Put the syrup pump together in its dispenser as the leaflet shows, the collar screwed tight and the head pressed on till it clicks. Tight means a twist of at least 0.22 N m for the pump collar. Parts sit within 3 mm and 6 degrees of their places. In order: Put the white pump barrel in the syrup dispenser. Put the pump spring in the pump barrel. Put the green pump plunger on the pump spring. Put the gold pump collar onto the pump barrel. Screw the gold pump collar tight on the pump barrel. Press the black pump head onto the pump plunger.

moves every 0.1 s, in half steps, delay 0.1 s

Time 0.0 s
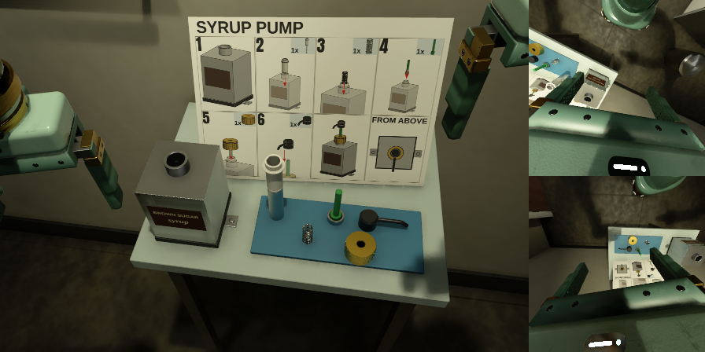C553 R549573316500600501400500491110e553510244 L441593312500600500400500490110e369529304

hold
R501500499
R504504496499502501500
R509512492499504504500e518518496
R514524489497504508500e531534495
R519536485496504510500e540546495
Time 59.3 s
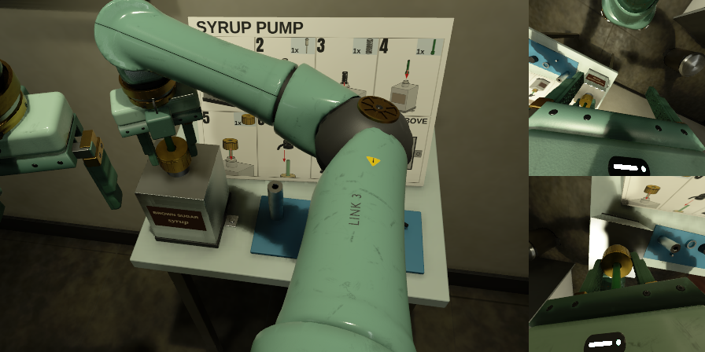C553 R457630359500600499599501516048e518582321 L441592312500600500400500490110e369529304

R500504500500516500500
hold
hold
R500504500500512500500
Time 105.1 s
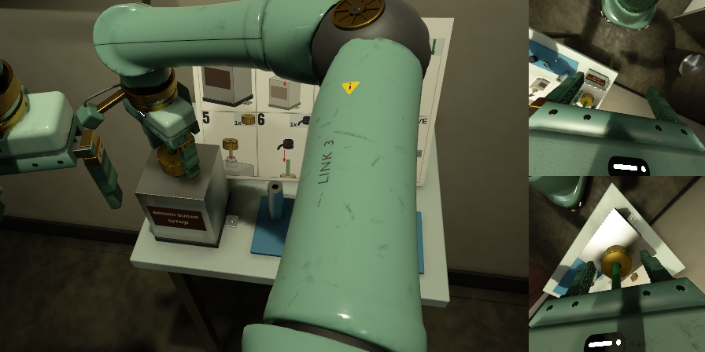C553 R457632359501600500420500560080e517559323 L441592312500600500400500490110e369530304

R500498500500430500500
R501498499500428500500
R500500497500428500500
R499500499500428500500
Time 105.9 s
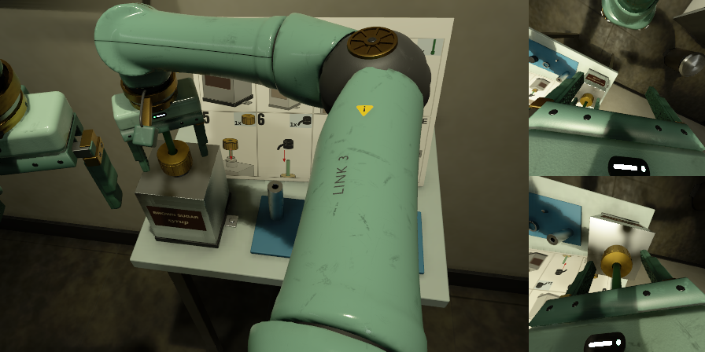C553 R457632360500600500409500459080e518567323 L441592312500600500400500490110e369530304

R500498497500430500500
R500500497500430500500
R501500499501428499500
R500500500500428500500
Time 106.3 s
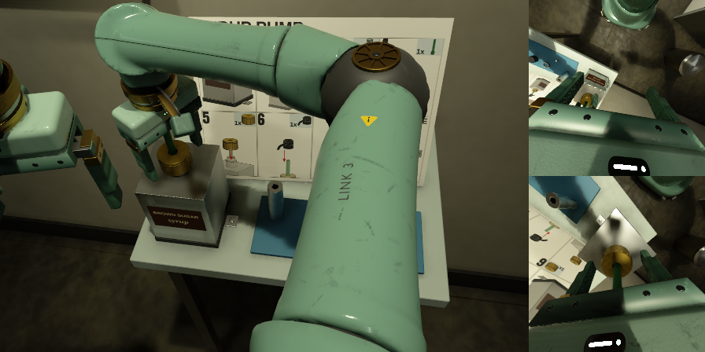C553 R457632359500600500443500418080e519570322 L441592312500600500400500490110e369530304

R499498499500428500500
R499498499500428500500
R499498499500428500500
R501500499500428500500
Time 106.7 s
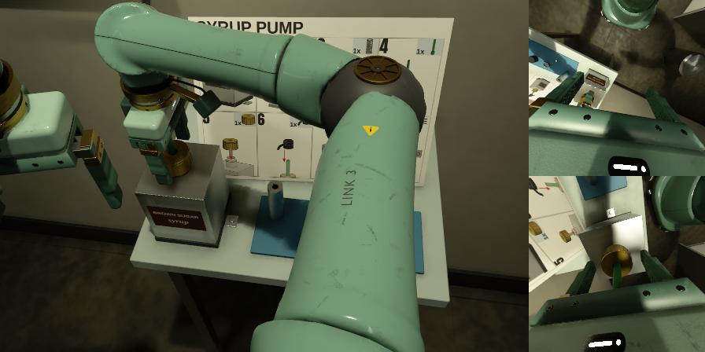C553 R456632359499600500493500400080e519574322 L441592312500600500400500490110e369530304

R501500499501430501500
R501500499501428501500
R499500499501428499500
R499498499501430499500
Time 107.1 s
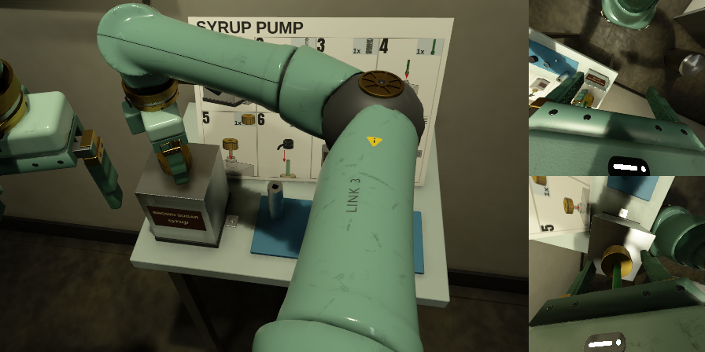C553 R456632359499600500551500414080e519577322 L441592312500600500400500490110e369530304

R499498499500428500500
R500500500500428500500
R500500500500428500500
R500500500500430500500
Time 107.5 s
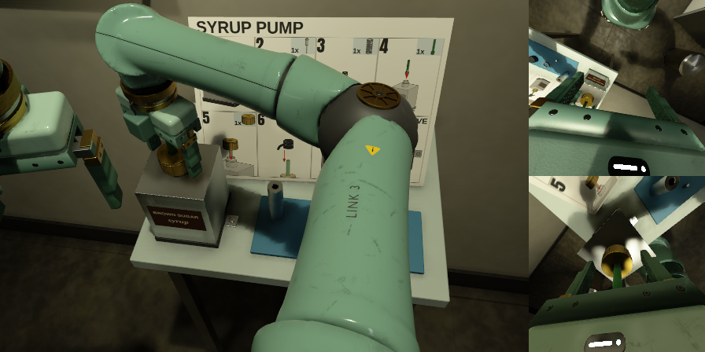C553 R457632359499600499588500453080e518580321 L441592312500600500400500490110e369530304

R500500497500430500500
R500500497500436500500
R500498500500444500500
R500498500500454500500
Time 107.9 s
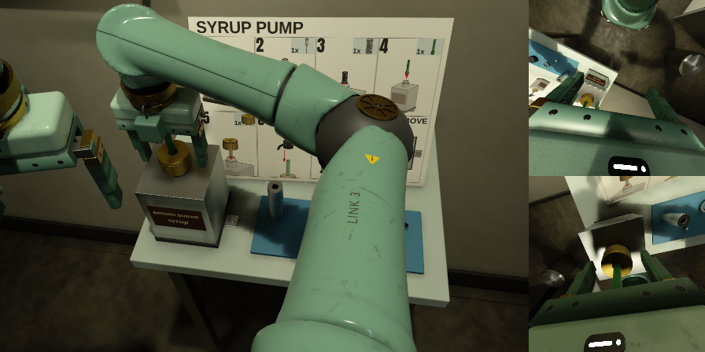C553 R457632359500600499600500492080e518583321 L441592312500600500400500490110e369530304

R500498500500464500500
R501498499501474501500
R501498499501482501500
R501500499500492500500
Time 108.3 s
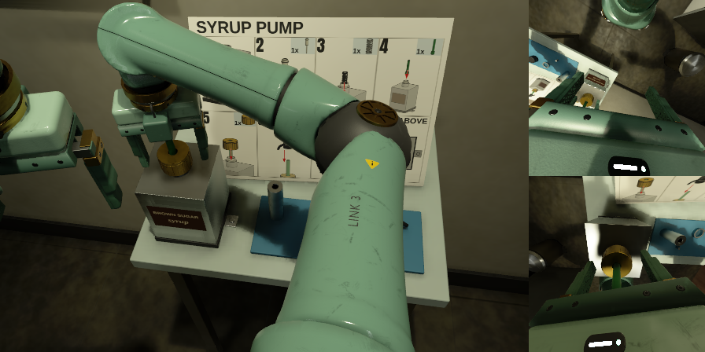C553 R457632359499600499599501513080e518585320 L441592312500600500400500490110e369530304

hold
hold
R499498499
R499498499500500500494
hold
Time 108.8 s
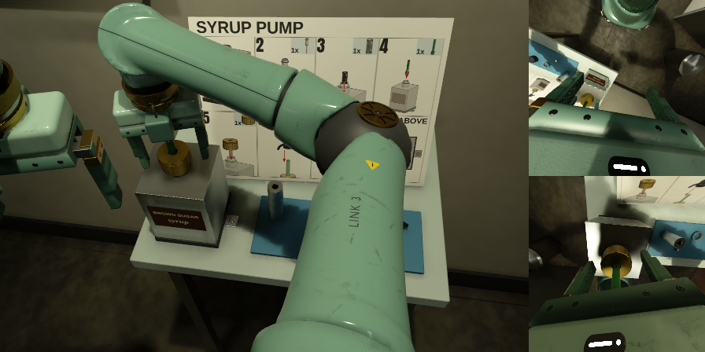C553 R457632359499600499599501514080e518585320 L441592312500600500400500490110e369530304

R500500500500500500494
hold
R501498499500500500494
R500498497
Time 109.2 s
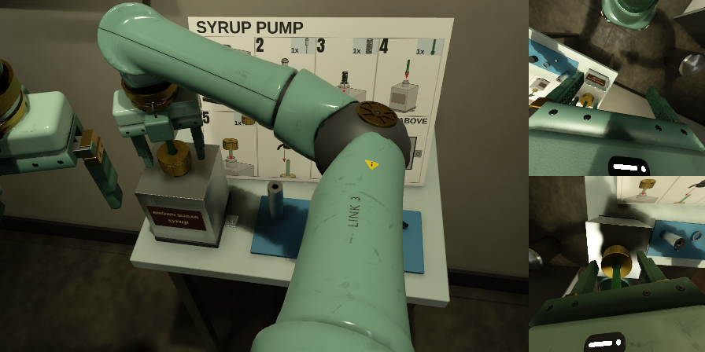C553 R457632359499600499599501514062e518585320 L441593312500600500400500490110e369530304

R499498499501500499494
hold
R500500500500500500494
hold
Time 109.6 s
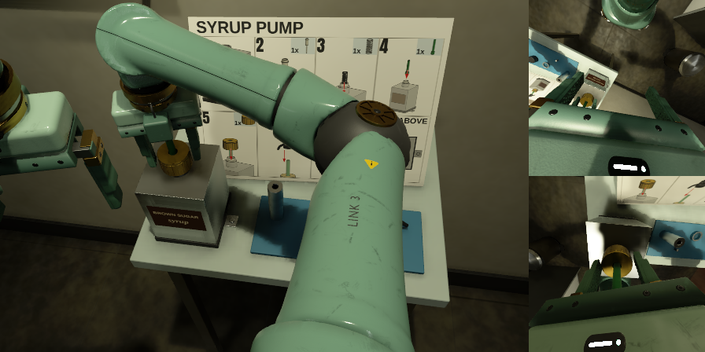C553 R457632359500600499599500514050e518584321 L441592312500600500400500490110e369530304

R501500499500500500494
hold
hold
hold
R501498499500510500494
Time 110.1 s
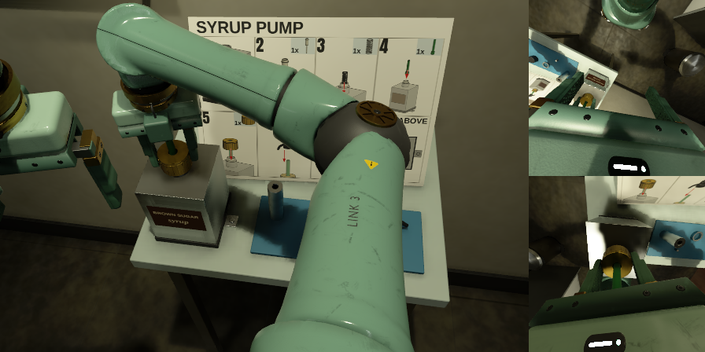C553 R457632359500600499599500514049e518585321 L441593312500600500400500490110e369530304

R500498500500522500500
R500498500500530500500
R500500500500534500500
R500500500500536500500
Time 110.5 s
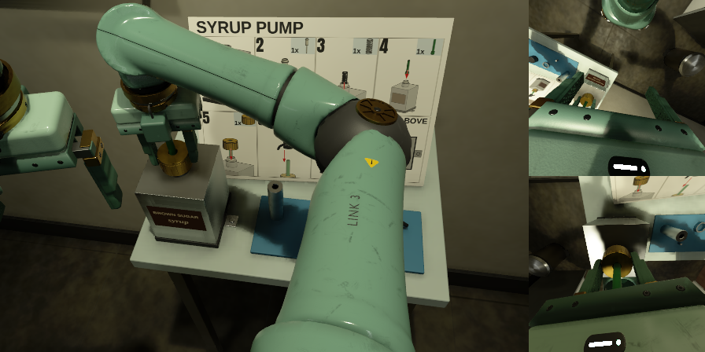C553 R457632359500600499600500494049e518583321 L441592312500600500400500490110e369529304

R499500499500536500500
R500500500500538500500
R500500500500536500500
R500500500500536500500
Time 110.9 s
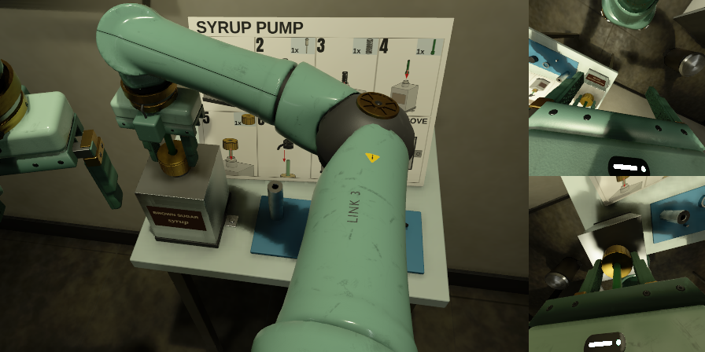C553 R457632359499600499595500470049e518581321 L441592312500600500400500490110e369530304

R500500500500536500500
R500500497500536500500
R500502497500536500500
R500502497500532500500
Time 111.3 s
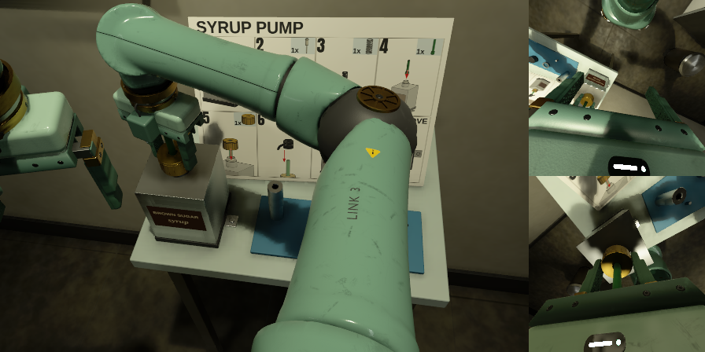C553 R457632359499600500582500443049e519580321 L441593312500600500400500490110e369530304

R499502499500526500500
R499500499500514500500
R499500499500504500500
hold
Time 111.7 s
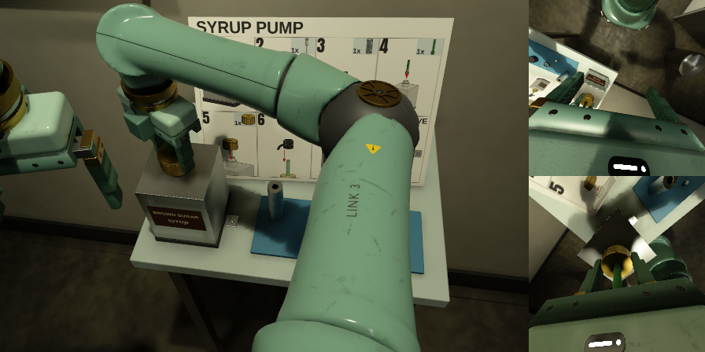C553 R457632359499600500575500433049e519579321 L441593312500600500400500490110e369530304

hold
R499502499500508500500
R499502499500518500500
R499502499500524500500
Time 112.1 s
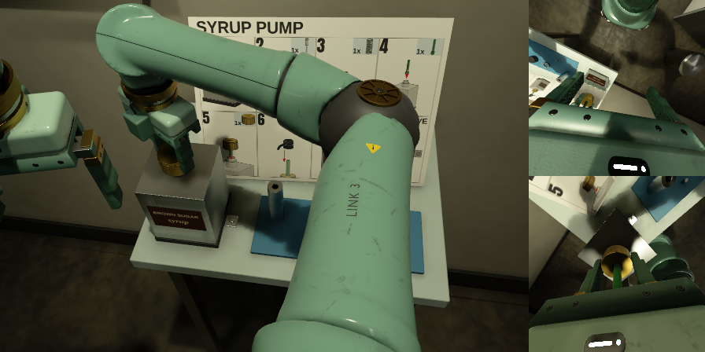C553 R457632359499600500570500429049e519579321 L441592312500600500400500490110e369529304

R499502499500528500500
R499502499500530500500
R499502499500530500500
R499502499500530500500
